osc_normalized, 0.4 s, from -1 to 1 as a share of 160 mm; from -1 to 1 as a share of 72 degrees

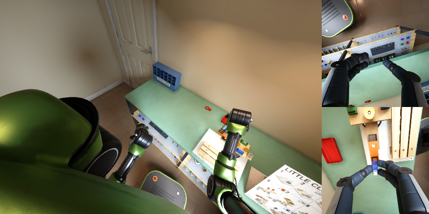R 584 -194 995, 0 -1 -100, -95 31 -1, 8, tips 0 -14 145, 12 12 146, -12 11 147. L 332 280 921, 25 6 -97, 55 81 19, 32, tips 0 26 145, 12 -24 146, -12 -24 146. Base. Camera 98 35 1655, 54 28 -79, 46 -89 0

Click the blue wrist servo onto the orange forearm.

[0.004, 0.001, -0.026, -0.001, 0.024, 0.038, 1.00, 0.000, 0.000, 0.000, 0.000, 0.000, 0.000, 0.000, 0.000, 0.000, 0.000, 0.000, 0.000, 0.000, 0.000, 0.000, 0.49, 0.000, 0.000, 0.000, 0.000, 0.000, 0.000, 0.000, 0.000, 0.000, 0.000, 0.000, 0.000]
